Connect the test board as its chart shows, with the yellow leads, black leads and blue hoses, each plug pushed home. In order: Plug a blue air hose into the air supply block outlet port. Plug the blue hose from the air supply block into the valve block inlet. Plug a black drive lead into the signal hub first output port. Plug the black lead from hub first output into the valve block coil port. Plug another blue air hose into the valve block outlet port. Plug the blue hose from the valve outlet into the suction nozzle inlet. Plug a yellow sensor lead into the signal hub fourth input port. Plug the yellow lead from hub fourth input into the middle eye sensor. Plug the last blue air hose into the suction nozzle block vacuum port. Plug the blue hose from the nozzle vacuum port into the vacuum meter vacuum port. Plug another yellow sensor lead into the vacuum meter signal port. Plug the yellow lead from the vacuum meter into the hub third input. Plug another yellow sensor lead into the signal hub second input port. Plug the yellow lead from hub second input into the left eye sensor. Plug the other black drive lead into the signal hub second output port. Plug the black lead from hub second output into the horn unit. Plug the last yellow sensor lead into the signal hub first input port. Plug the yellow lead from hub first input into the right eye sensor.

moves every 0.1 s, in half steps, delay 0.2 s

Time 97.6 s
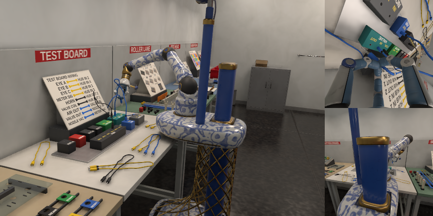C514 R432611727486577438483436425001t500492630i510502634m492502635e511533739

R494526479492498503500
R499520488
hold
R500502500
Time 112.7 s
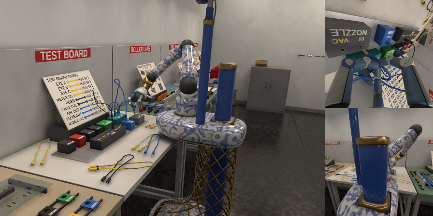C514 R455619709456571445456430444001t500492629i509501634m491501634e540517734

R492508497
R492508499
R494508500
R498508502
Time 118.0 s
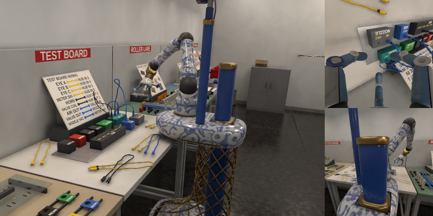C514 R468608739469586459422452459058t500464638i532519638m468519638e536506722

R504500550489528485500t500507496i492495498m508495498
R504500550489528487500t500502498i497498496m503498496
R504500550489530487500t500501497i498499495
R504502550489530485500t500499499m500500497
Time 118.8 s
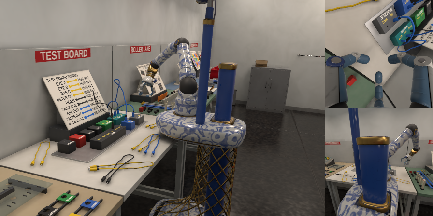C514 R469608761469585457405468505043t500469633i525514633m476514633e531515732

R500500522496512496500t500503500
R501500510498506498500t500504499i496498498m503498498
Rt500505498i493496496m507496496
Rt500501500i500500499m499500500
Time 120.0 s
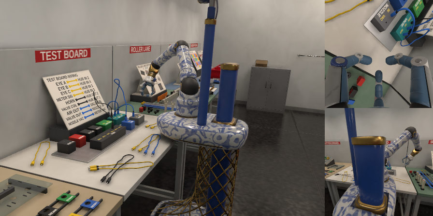C514 R472608758469585457405474516035t500474632i522513632m478512632e532518726

B473534501
B471536501
B470537501
B471537501
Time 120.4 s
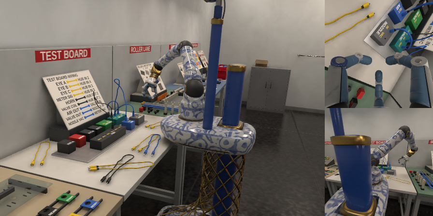C514 R477608740469585457405473516035t500474632i522513632m478512632e538518708

B472535502
B474533502
B477529501
B481524500
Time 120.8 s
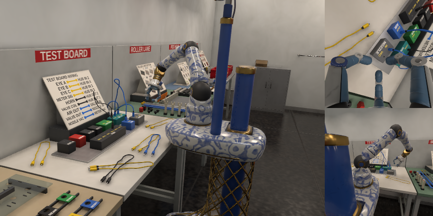C514 R483608721469585457405473516035t500474632i522513632m478512632e543518689

B485519500
B490513501
B495506501
hold
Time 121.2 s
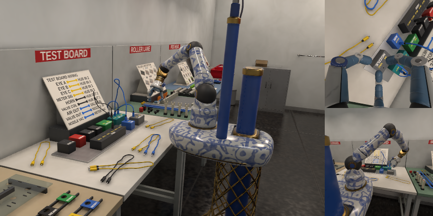C514 R486608711469585457405473516035t500474632i522513632m478512632e546518680

hold
hold
R504534500
R508568503
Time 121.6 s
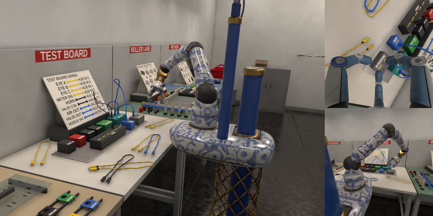C514 R487608710469585457405473516035t500474632i522513632m478512632e547518678

R508578505
R508572503
R506554500
R506534500
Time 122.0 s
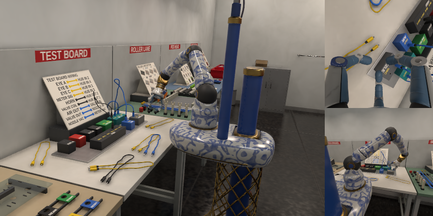C514 R488622710469585456405473516035t500474632i522513632m478512632e547523683

R504518498
hold
hold
hold
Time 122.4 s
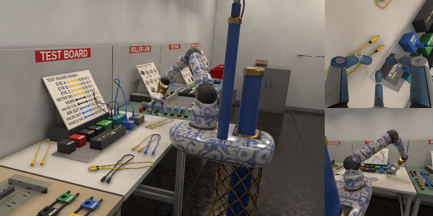C514 R489629710469585457405473515035t500474632i522513632m478512632e547528685

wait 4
R491526487t500506500i496498500m504498500
R482552477
R480560474i496498500
R482554477t500500499i499499500
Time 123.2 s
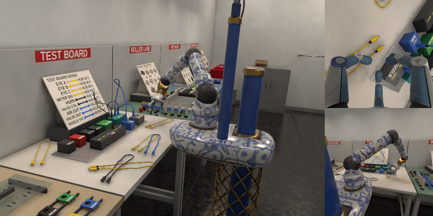C514 R488633708469585457405473516031t500477633i520512632m479512632e545530687

R485542481t500503497i494496496m506496496
R489532485t500499499i498499499m502499499
R493526489t500503499i494496497m506497497
R495524492500502500500t500498502i503502502m497502502
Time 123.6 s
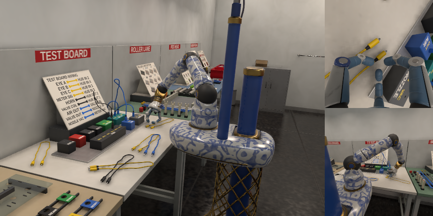C514 R484644704469585457405474516022t500481631i516509631m484509631e542535689

R494520494t500499502
R496514496
R496512496t500498502i502501501
R496512496t500502502i498499501m500499502
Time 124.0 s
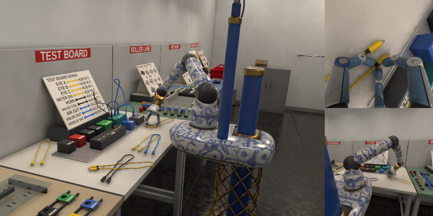C514 R483648702470585457405474516022t500481631i517510632m484510631e541537689

R496512496500500502500t500504502i496498501m502498502
hold
Rt500505501i500499500m503497501
Rt500504500i501500500m504497500
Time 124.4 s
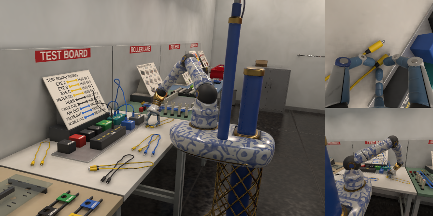C514 R483648702471586457404475516020t500483632i516509633m485510632e540536689

Rt500505500m504497500
Rt500505500m504497500
Rt500499500m504497500
Rt500500499i499500500m500499499
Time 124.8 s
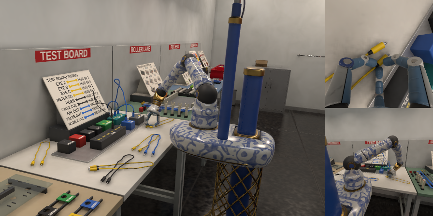C514 R483648702470585457405475516013t500488633i517509632m490507633e541537689

R496504498t500503498i495497498m504496497
R498494498
R498476496
R500460496t500504498i497499498m504496496
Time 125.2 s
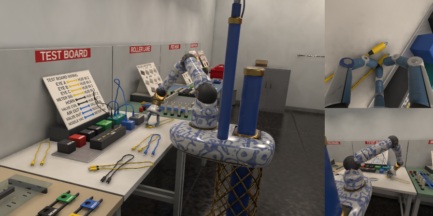C514 R483648702470585457405475516011t500489632i515508631m491506632e541536689

R500452500t500505498i497499499m505496496
R500454502t500505497i497498498m506495495
R500470500t500506497i497498499m507494495
Rt500506496i496498498m508494494
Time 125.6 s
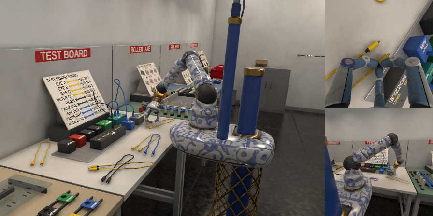C514 R482639702469585457405474516007t500490632i512507630m491507633e542530686

Rt500507496i496498498m509493493
Rt500508495i496498498m510492492
R500494498502500498500i496498498
R505458482511500493500t500508495i496498499m511491491
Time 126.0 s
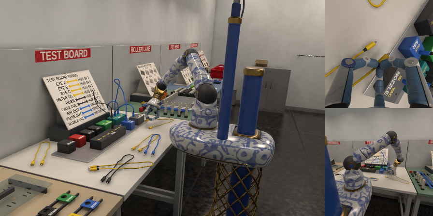C514 R483637702469585457405474516004t500491632i508505628m492507633e543529685

R509422465521500486500t500509494i496498498m511490490
R511408455527500482500t500510494i496497498m512490489
R511410455528500480500t500510493i495497497m513489488
R513412457526498480500t500511493i494497497m514488488
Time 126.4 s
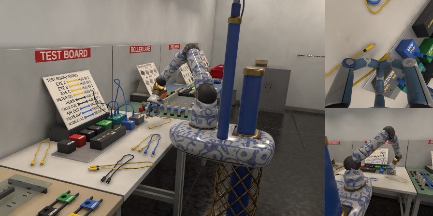C514 R484626697476591467403479514002t500491632i507504627m493508633e541512671

R515410455524498480500t500511492i493496496m515488487
R515408455526500480500t500512492m515487486
R513410455526500478500t500513490i492495494m516487484
R512416451526498480500i491495494m517486484
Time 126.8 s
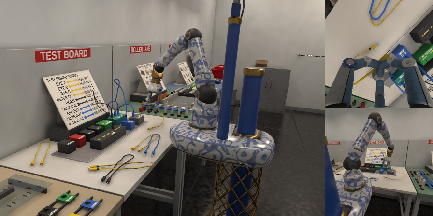C514 R488606688490599487401491510001t500492633i506504628m493508634e542496647

R508424446528498480500
R503438436527496482500t500514489i490494492m518485482
R494452425527492482500
R488464415529490482500
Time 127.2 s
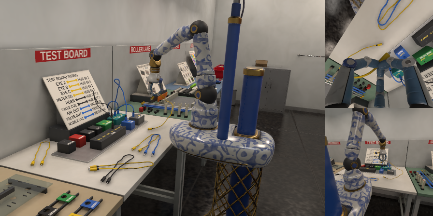C514 R491588677504600508400503509001t500492633i506504628m494508634e546489626

R485472407529490482500t500515489
R487476403529490482500
R487480403529490482500
R489480405527490482500i489494492
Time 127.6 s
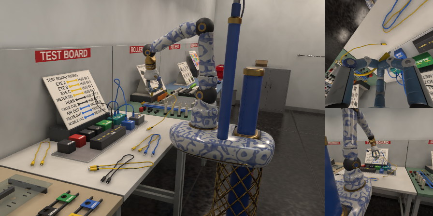C514 R489581658515594531401514504001t500492633i506503628m494508634e549488616

R487480411527490482500
R480490420525490484500
R469502431521492486500
R455520452515494489500m518484481e403530537
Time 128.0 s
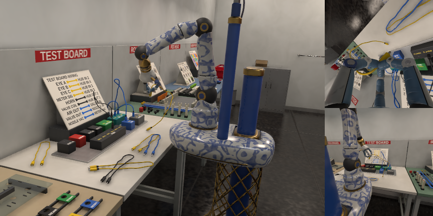C514 R487576641522584550403525501001t500492633i506504628m494509634e545489616

R442536473509494491500e397538534
R430550493504494494500e400546526
R422560502502496498500
R417564510502496500500
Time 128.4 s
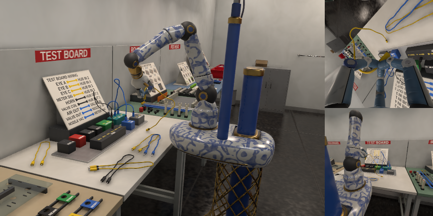C514 R475581630526574562406534499001t500492633i506503628m495508634e519497624

R415564514502494500500
R417562510502494500500
R419560508502494502500
R419558508502492502500
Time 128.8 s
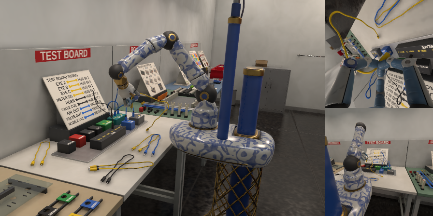C514 R457594632525572564407535497001t500492633i506503628m495508634e500511626

R423558506502492500500e442570494
R435560507
R447562508502496502500
R459556507502496502500
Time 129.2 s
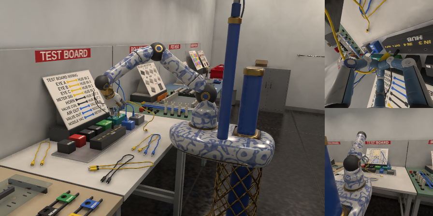C514 R441606633523571566407536494001t500492633i506503628m495508634e490523625

R472548504500496500500
R484534505
R490522501
R496510500500498502500t500514490i491495493m516485483
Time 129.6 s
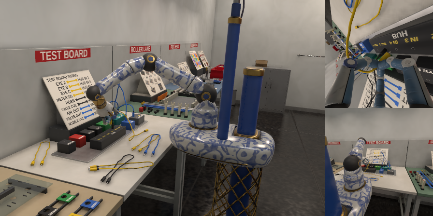C514 R432619634523570568407536493001t500492633i506503628m495508634e481537622

Rt500511492i493496496m513487487
R500500502
hold
hold
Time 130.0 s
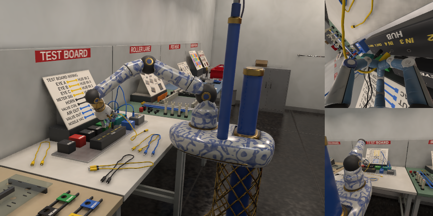C514 R431621634521570568407536492001t500492634i507503629m495508635e481538622

hold
hold
hold
hold
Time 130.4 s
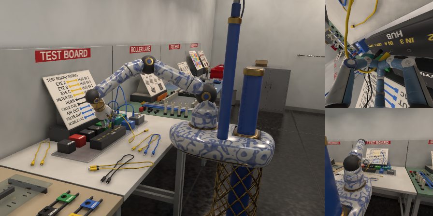C514 R430621634521570568407536492001t500492634i507503629m494508635e481538622

hold
hold
hold
hold
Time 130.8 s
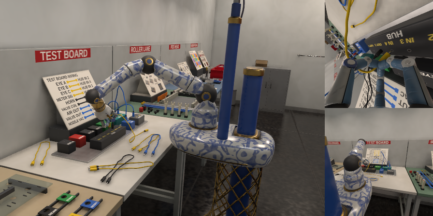C514 R430621634521570568407536492001t500492634i507503629m494508635e481538622

hold
R498508504
R496514506
R495514508
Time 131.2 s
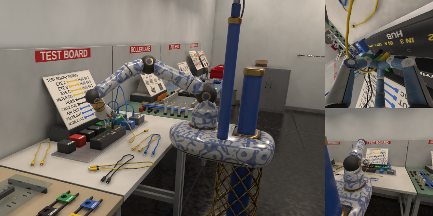C514 R430622635521570568407536492001t500492634i507503629m494508635e481538622

R497510510
R497508510
R497506510i493496495
R497506508
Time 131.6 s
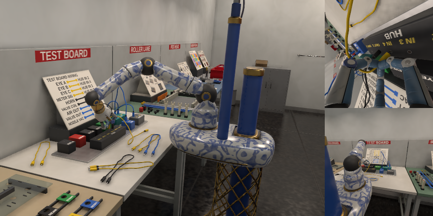C514 R429624637521570568407536492001t500492634i507503629m494508635e480540622

R500504504498500500500
R502502494492500503500
R503500486484500505500
R503498482480500504500t500512491i492496494m515487485e512482527
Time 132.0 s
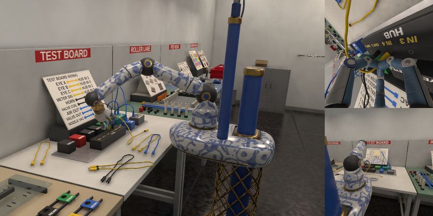C514 R429625637521572566406534492001t500492634i507503629m494508635e480539624

R503500482482500505500t500514490i491495493m516486483
R503500488488500503500t500515489i489494491m518485481
Rt500515488m519484480
R500502498
